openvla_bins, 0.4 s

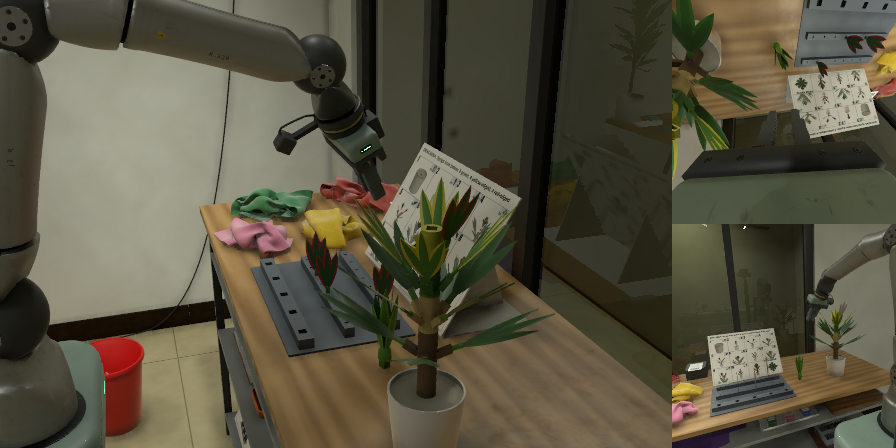R 55 -57 1075, 36 68 64, -42 -49 76, 20. Base. Camera 703, -2 -93 -37

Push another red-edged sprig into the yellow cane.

106 139 200 124 139 118 46 128 128 128
